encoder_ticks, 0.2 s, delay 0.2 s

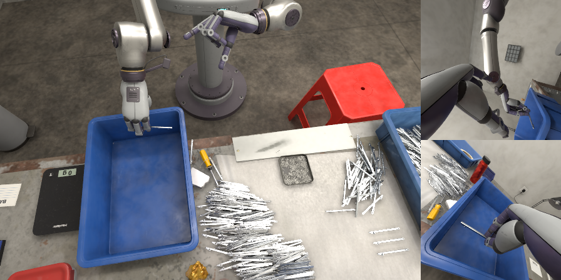R joints -12 68 47 -46 35 29, 791 -137 856, 6 -10 -99, 99 10 5, 0, tips 17 44 136, 23 59 138, 5 59 138, -12 54 134. L joints 2 40 112 -76 -64 -19, 619 41 996, 69 -58 -44, 21 74 -64, 71, tips 17 12 136, 28 -114 138, 5 -36 98, -11 -30 88. Camera 1131 94 1488, -43 -4 -90, -6 100 -2
1908,2821,2588,1522,2443,2381,0,17,44,136,23,59,138,5,59,138,-12,54,134,2068,2504,3318,1180,1315,1831,71,17,12,136,28,-114,138,5,-36,98,-11,-30,88

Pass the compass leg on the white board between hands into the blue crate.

1918,2900,2583,1338,2403,2381,0,19,67,127,22,42,131,5,51,134,-12,55,134,2068,2504,3318,1180,1315,1831,71,16,12,136,28,-114,138,5,-36,98,-11,-30,88
